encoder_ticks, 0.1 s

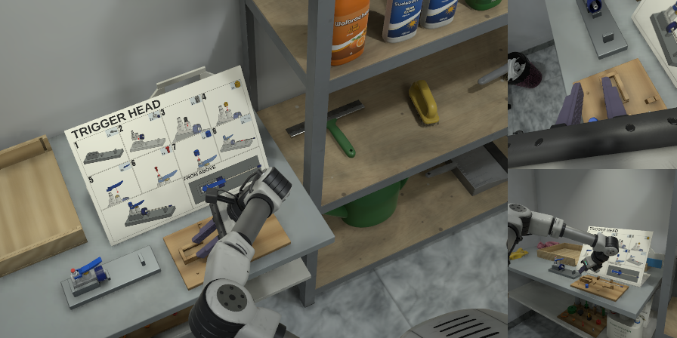R joints -66 112 109 100 107 100 -130, 702 333 91, -12 73 -67, 99 17 0, 28. Torso joints 555. Base. Camera -91 262 1422, 59 -4 -80, -12 -99 -4
1302,3320,3284,3183,3270,3185,564,28,555,0,0,2048

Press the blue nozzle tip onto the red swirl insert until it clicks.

1324,3312,3284,3213,3266,3202,523,28,555,0,0,2048
